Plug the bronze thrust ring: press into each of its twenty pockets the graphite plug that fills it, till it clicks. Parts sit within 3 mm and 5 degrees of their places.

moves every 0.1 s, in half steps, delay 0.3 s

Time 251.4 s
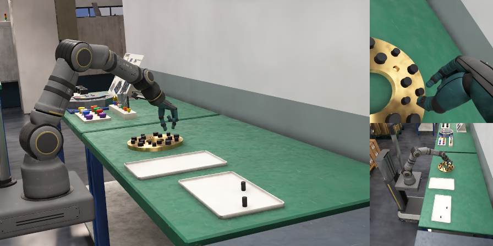C511 R479586680501600496579501561011t513523605i513556605m506536561e417513603

R568494394500514500500
R564496394500514500500
R562496392498514500500
R562492388498514500500
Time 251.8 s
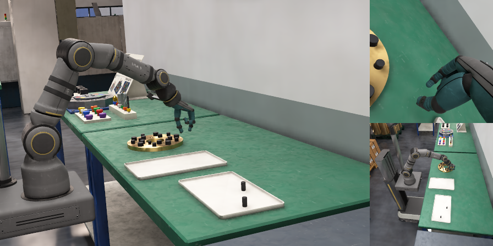C511 R494585662501600497585501553011t513522605i513556606m505536562e419512597

R562492384500516500500
R557494381500516500500
R553498381500514500500e516506459
R547500383500514500500
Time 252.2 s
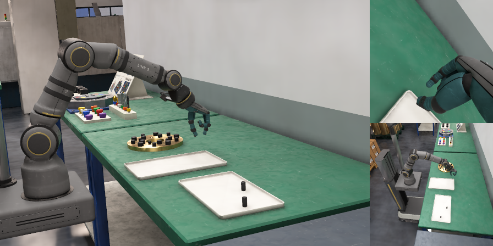C511 R506584641500600496590502545011t513522605i513556606m505536562e420512591

R543502381500514500500
R539504382500514500500
R535502382500514500500
R529500382500514500500
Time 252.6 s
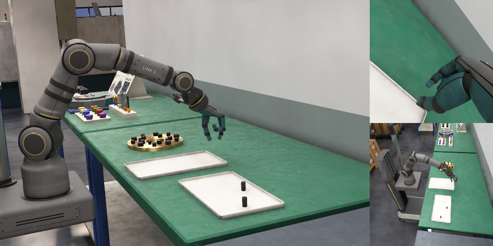C511 R516583619500600497593501536011t513522605i513556606m505536562e423513584

R525498378498516500500
R523498374498516500500
R519502375500514500500
R515504375500514500500
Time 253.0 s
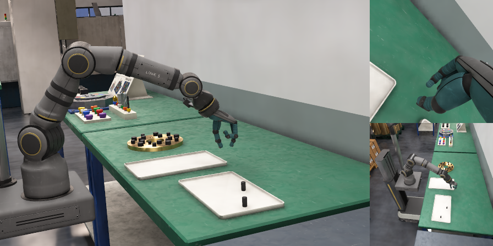C511 R523584596499600497596502527011t513522605i513556606m505536562e426515577

R511504381500514498500
R512502389500512498500
R509502405500510500500
R506506422500510500500
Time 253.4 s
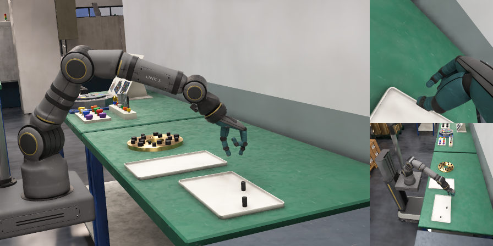C511 R527584573499600497598502517011t513522605i513556606m505536562e427517569

R503510444
R504514460498506500500
R503518480
R502516492
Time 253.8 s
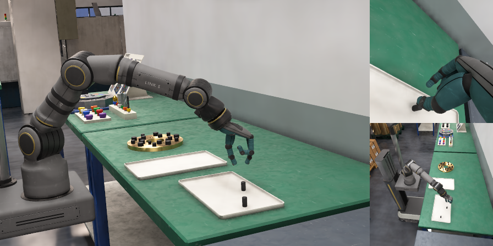C511 R528585554499600497599502510011t513522605i513556606m505536562e429521563

R500514500
R502510500
R502506500
hold
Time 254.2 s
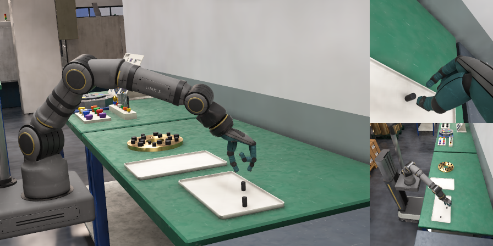C511 R529588548498600496600502507011t513522605i513556606m505536562e430523561

hold
hold
hold
hold
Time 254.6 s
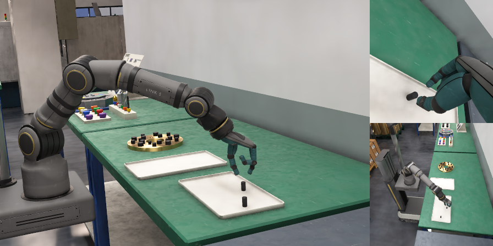C511 R529589548499600496600502507011t513522605i513556606m505536562e431523561

R500500502
hold
R500500502
R500500502
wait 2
R500512502
R498522502
R498530504
R500528504
R500524502
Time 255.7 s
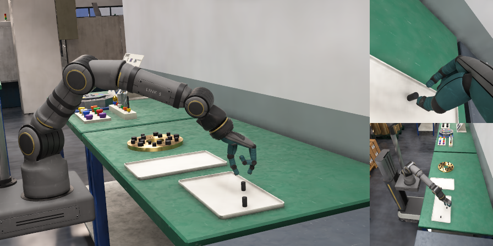C511 R529590549499600496600502507011t513522605i513556606m505536562e431523561

R498518500
R498510500
hold
hold
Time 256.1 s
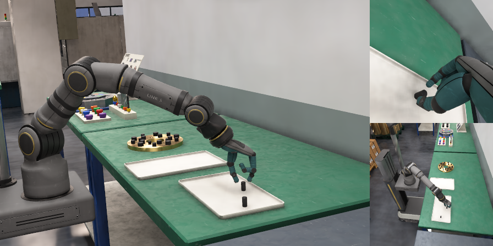C511 R529595549498600496600502507011t513522605i513556606m505536562e432524561

hold
R502500498t500505500i500494500
R502500496
Rt500505500i500494500
Rt500505500i501494500
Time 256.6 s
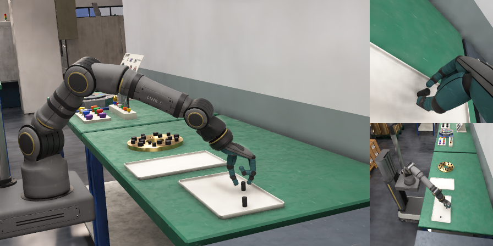C511 R529596549499600496600502507011t513522605i513556606m505536562e432524560

Rt500504500i501494500
Rt500501500i500497500
Rt500504499i500495498m500500499
R500498500t501506498i501494497m501500497
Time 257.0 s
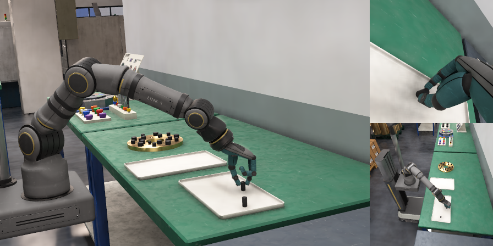C511 R529597549499600496600502507003t513528605i513550606m505536562e432525560

R500490500t500509498i501492498
R500478502t501508498
R499464510502498500500m500500497
R497458522502496500500i501492497
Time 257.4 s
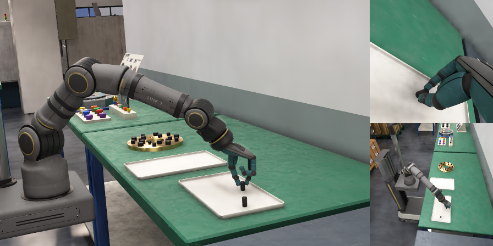C511 R529596549498600496600502507002t513528605i513548605m505537561e432525560

R493460548500494500500
R490468575500492500500m500500498
R488476599500488500500
R484482611500486500500
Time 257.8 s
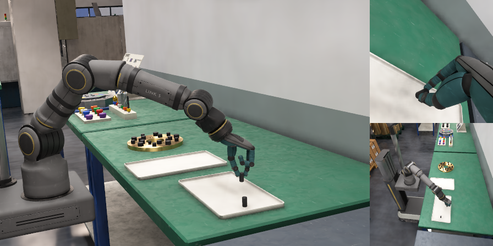C511 R528590551499600497600501509001t513529605i513548606m506537558e430523561

R483488619500486500500
R479492623500486500500
R479492623500486500500e486484535
R477490624500486502500e486486533
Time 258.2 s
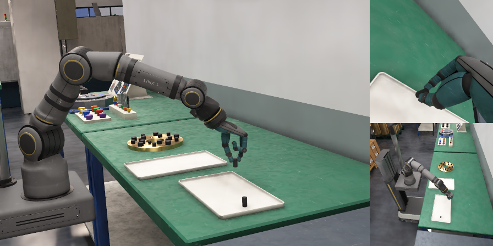C511 R526585570499600496599501517001t513529605i513548606m506537556e427517568

R475492624500486502500
R473494626500486500500
R471498622502486500500
R471498620502486500500
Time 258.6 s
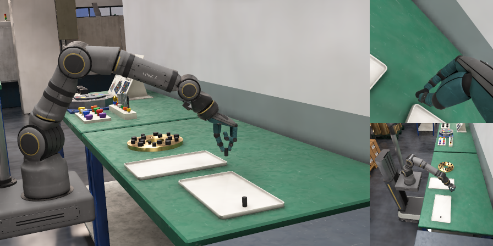C511 R521584594499600496597502525001t513529605i513548606m506537556e424514575

R467498620500486500500
R463496620500486500500
R459500619500486500500
R459504617500486500500
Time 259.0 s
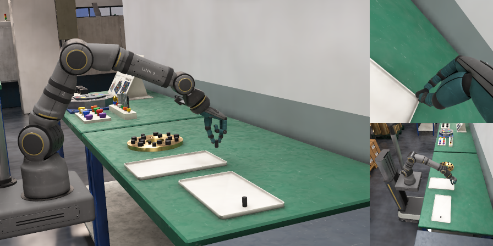C511 R516584617500600497594501534001t513529605i513548606m506537556e422512582

R456504615500486500500
R452502611502486500500
R448500607502486500500
R444496607500486500500
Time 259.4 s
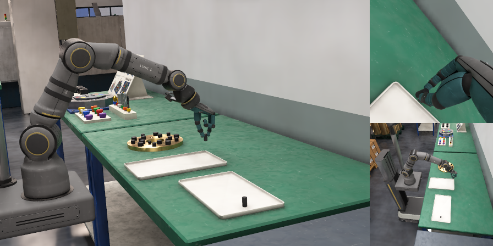C511 R508584640500600496590501543001t513529605i513548606m506537556e421512590

R442496607500486500500
R442498607500486500500
R442504603502486500500
R444508599500486500500
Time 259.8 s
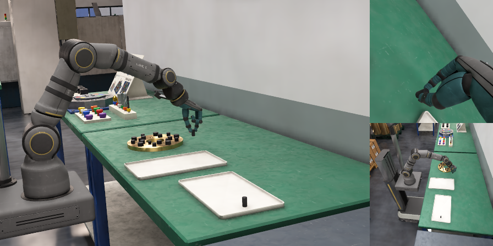C511 R498584661501600496586501551001t513529605i513548606m506537556e420512596

R443506593500488500500
R445506585500488500500
R448506575502490500500
R454508563502492500500
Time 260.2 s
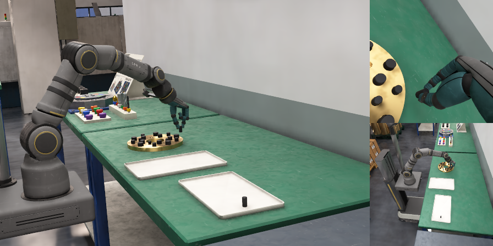C511 R487585680501600496581501558001t513529605i513548606m506537556e420514604

R465510548502494500500
R478514533500494500500e507514516
R491516519e511512509
R496516508
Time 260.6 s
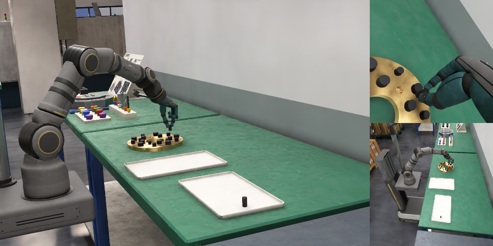C511 R477586694501600496577501563001t513529605i513548606m506537556e420517611

R500514502
R502510498
R502506496
hold
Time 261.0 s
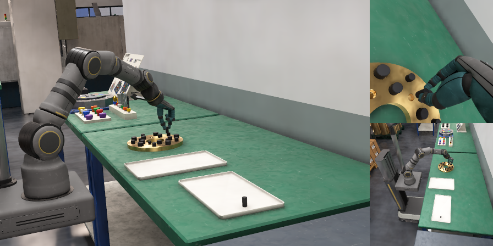C511 R475589698501600496576501565001t513529605i513548606m506537556e421519614

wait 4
R500498496
hold
hold
hold
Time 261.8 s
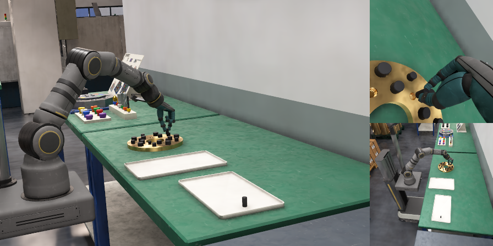C511 R475590698502600496576501565001t513529605i513548606m506537556e421520614

R502508502
R500516504500500502500
R500520502
R500518500
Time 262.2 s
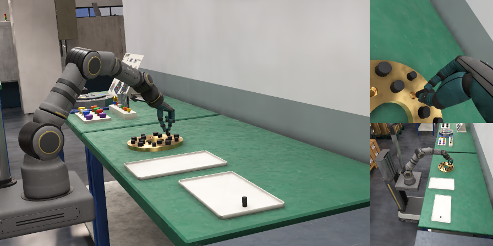C511 R475590697502600496576501565001t513529605i513548606m506537556e421519614

R500514498
R502510498
R502510498
R502510500
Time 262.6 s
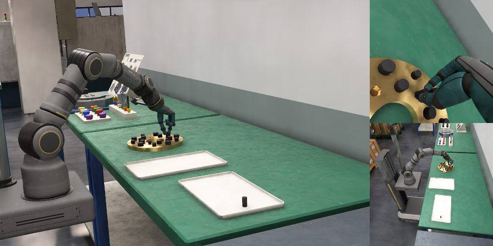C511 R474594698501600496576502565001t513529605i513548606m506537556e421520615

hold
hold
hold
R500504498t502510497
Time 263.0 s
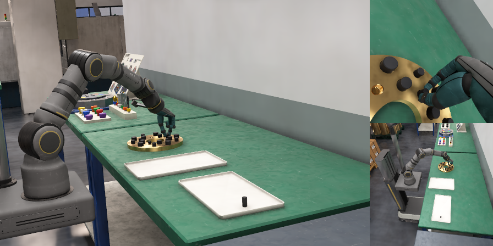C511 R475596698501600496576502565002t513528605i513548606m506537556e422521615

R500506500i501491498m500501498
R500508500t502511497
R502508500i501491497m500500498
Rm500500498
hold
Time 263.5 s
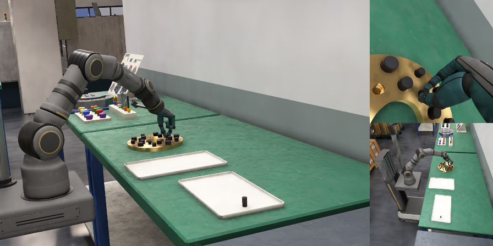C511 R474596698501600496576502565001t513529605i513548606m506537556e422521616

R502500498
R502496498
R502494500
hold
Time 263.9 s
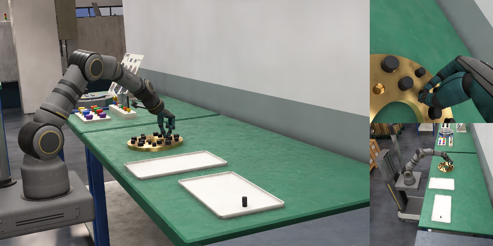C511 R474597698501600497576502565002t513528605i513547606m506537553e422521616

hold
R502494498t501508497i501494498
R502488498t500503499i500498499
R504476494500502500500t500499500i500501500
R507464488500504500500t500499500i500501500
